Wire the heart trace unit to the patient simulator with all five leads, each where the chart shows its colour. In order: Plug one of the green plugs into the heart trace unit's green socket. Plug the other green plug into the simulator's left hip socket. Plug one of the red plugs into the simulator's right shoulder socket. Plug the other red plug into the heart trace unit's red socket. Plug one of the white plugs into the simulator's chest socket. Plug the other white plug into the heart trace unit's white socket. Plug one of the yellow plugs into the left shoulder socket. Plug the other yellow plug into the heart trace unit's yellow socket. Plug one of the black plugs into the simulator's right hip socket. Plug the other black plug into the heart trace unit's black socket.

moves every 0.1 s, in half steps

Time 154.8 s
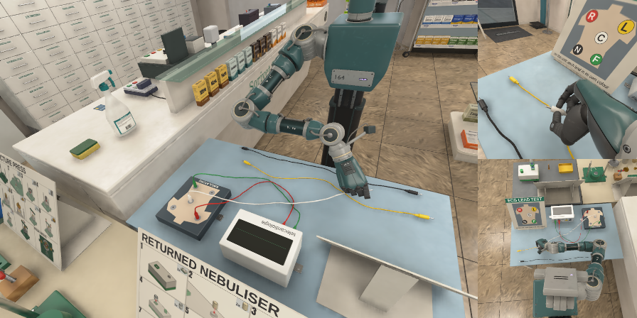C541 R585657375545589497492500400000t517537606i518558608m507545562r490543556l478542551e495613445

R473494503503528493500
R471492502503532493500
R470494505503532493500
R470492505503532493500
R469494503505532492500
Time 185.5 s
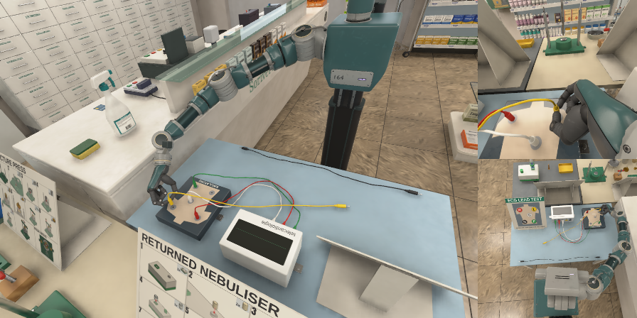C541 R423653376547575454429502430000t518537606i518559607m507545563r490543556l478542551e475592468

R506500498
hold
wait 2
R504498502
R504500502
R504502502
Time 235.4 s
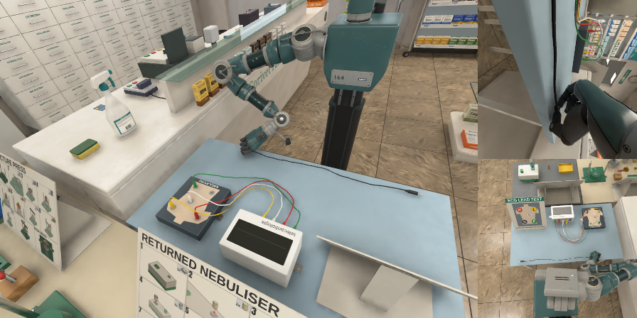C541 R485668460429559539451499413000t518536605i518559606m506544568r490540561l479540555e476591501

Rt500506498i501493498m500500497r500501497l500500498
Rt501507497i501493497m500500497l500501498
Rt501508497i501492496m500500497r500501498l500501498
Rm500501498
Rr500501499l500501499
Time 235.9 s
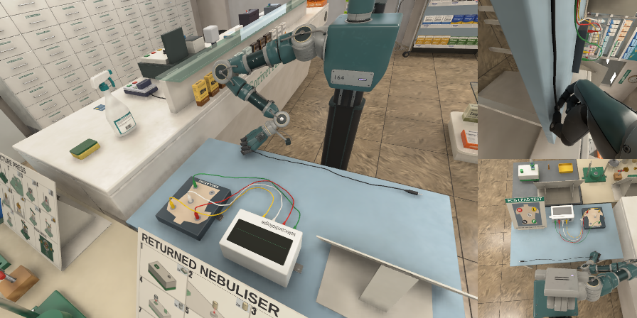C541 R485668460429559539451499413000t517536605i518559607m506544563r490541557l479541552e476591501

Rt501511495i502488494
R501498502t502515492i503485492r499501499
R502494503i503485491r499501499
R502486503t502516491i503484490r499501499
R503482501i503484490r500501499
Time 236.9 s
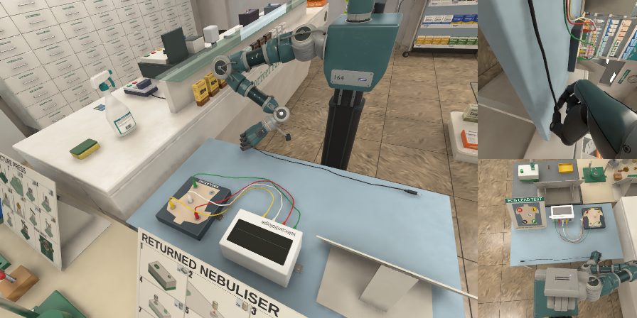C541 R485662460429559539451500413000t518537606i518559608m506545563r490543556l478542551e476588505

R497470492
R499468491
R500474493
R501484497
hold
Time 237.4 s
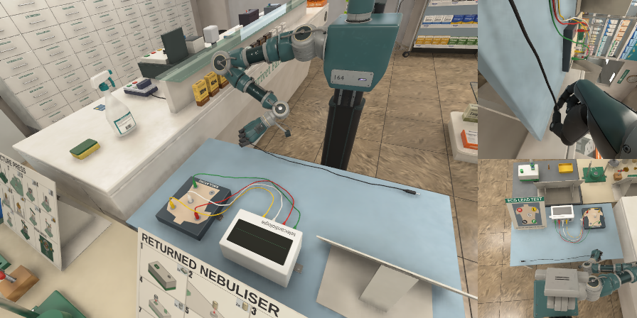C541 R485655459429559539451500413000t518537606i518559608m506545563r490543556l478542551e476585507

hold
hold
R499494491496502498500i503483489
R495486482491504494500t503517490
R491476468485508488500i503483488
R489472460480510484500
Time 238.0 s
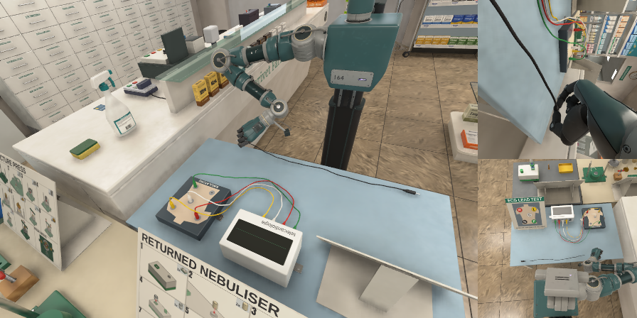C541 R483653455433564538449497414000t518537606i520558608m506545563r490543556l478542551e476583508

R486468456478510484500
R485468455476510482500
R485468455476510482500
R486468452476512482500
R486468452478512484500
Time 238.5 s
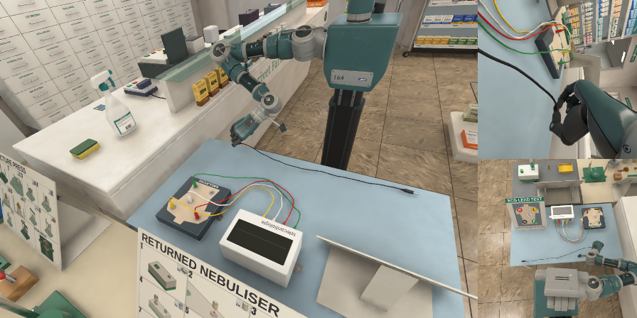C541 R480646443448580529440489421000t518537606i519558608m506545563r490543556l478542551e476577511

R487470454478510484500
R488472455476510482500
R486474456475510483500
R485474458475512483500
R487476461476512482500
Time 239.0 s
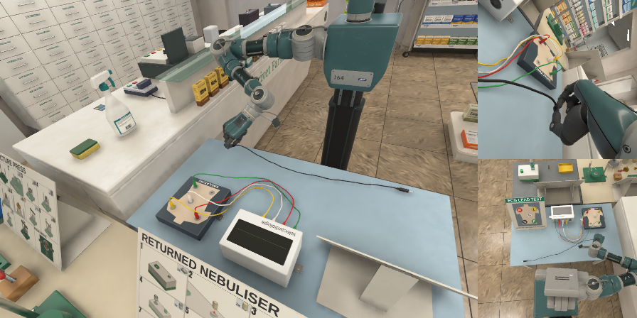C541 R476640431463592516430484430000t518537606i519558608m506545563r490543556l478542551e476574512

R488480463475512480500
R489482464474510481500
R487482465475510483500
R487482465475512483500
R488484467475512480500
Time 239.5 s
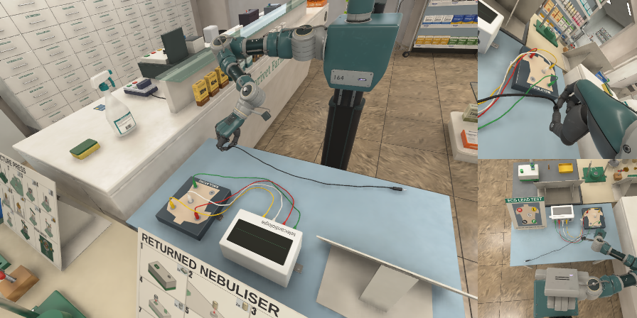C541 R473636421479598498421482441000t518537606i519558608m506545563r490543556l478542551e476572513

R489484469475512480500
R488484467475512480500
R490484466475512483500
R487484465475512483500
R488486467474510481500
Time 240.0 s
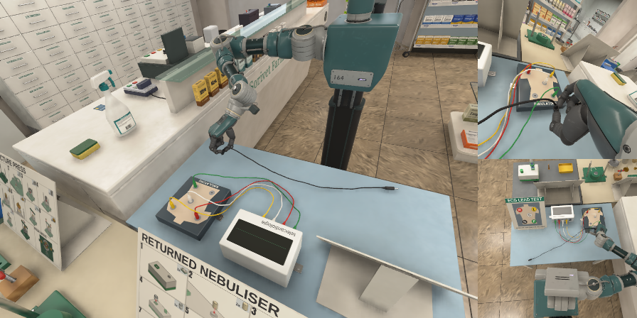C541 R470632412495597478412485454000t518537606i519558608m506545563r490543556l478542551e476572513

R488486467474510481500
R488486467475512480500
R489488464476512482500
R485490462476512482500
R482496461478510484500e493498485
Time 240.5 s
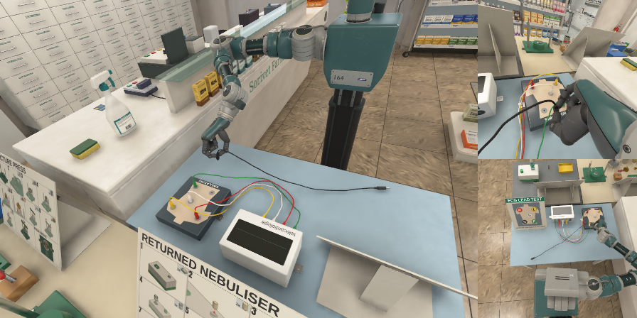C541 R466629402507590457406492466000t518537606i519558608m506545563r490543556l478542551e476572512

R477500460479510485500
R473504458480510487500
R475510457481508486500
R476516459481508486500
R477524467482508487500
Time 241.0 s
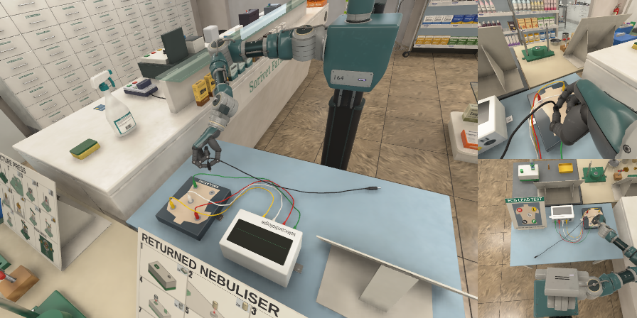C541 R460631390515580442403499474000t518537606i519558608m506545563r490543556l478542551e474574506

R483532480490506492500
R491538489
R496546498
R500554504
R501556509
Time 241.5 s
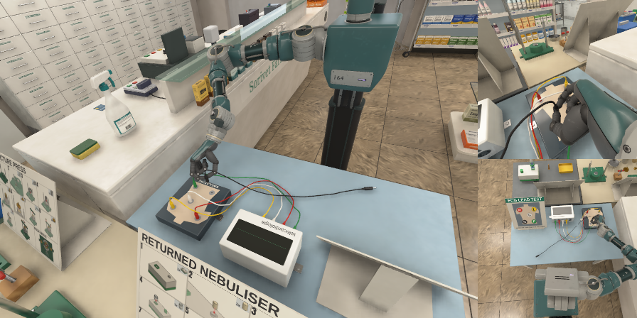C541 R457642387516577438403502476000t518537606i519558608m506545563r490543556l478542551e473578502

R499554510t502518489i503483489
R499542510
R502528506
R502514503
R503504501
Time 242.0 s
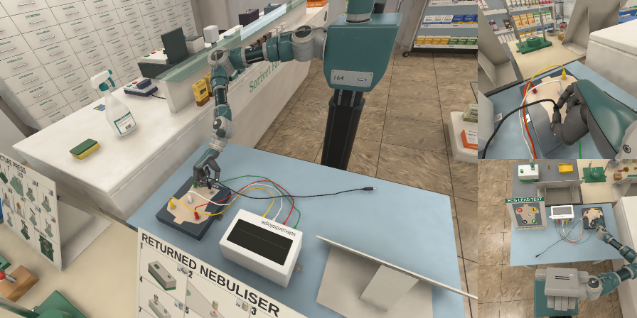C541 R456651389516577438403501476000t518537606i518558608m506545563r490543556l478542551e474582501

hold
hold
hold
R503502501
R503504501
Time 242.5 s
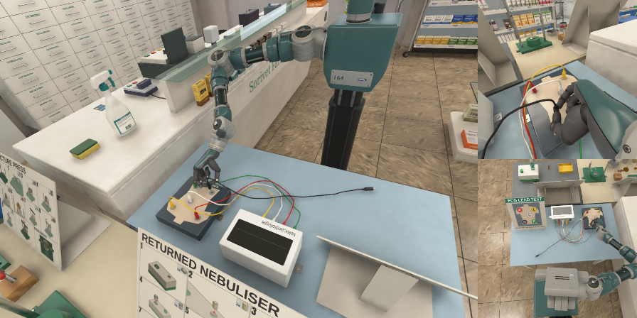C541 R456651389516577438403501476000t518537606i518558608m506545563r490543556l478542551e474582501

R506506501
R506506501
R506506501
R503506501
hold
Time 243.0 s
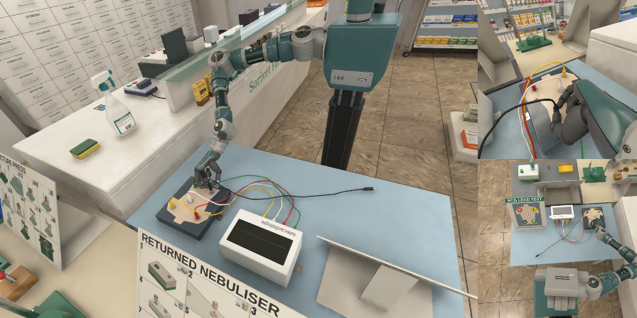C541 R457653389516577438403501476000t518537606i518558608m506545563r490543556l478542551e474583500

hold
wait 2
R504502502
R504504502
R504504502
R503504501e500496496
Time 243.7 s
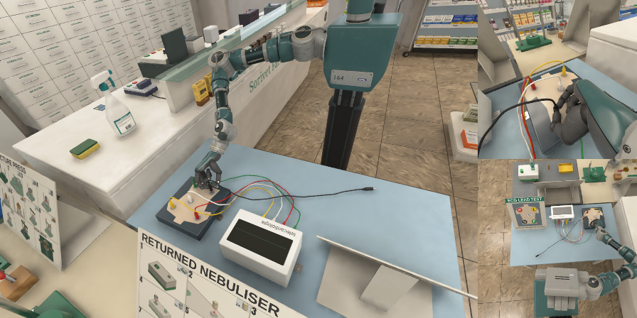C541 R457654389516577438403501476000t518537606i518558608m506545563r490543556l478542551e474583500

R503504501
R503504501
R503506501
R503504501
hold
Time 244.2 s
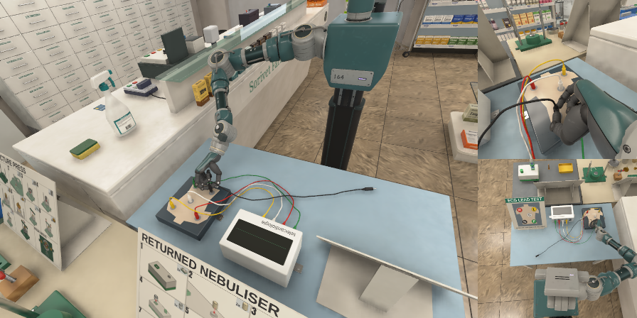C541 R457656389516577438403501476000t518537606i518558608m506545563r490543556l478542551e474583499

R504502502
hold
hold
hold
Rt503519488i504482489r500501500
R503504501
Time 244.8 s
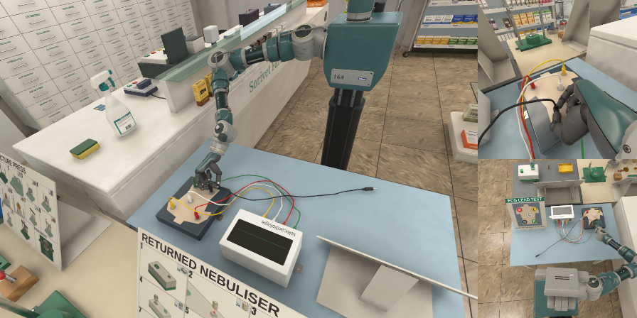C541 R457656389516577438403501476000t518537606i518558608m506545563r490543556l478542551e474583499

R503506501
R504508502
hold
R504506500
hold
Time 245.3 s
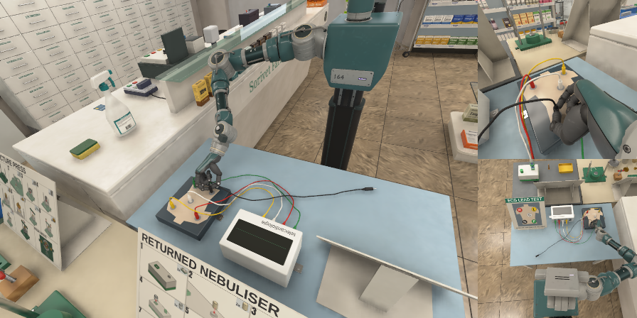C541 R457657389516577438403501476000t518537606i518558608m506545563r490543556l478542551e474583499

R506506501
R504506502
R504508502
hold
R504510502
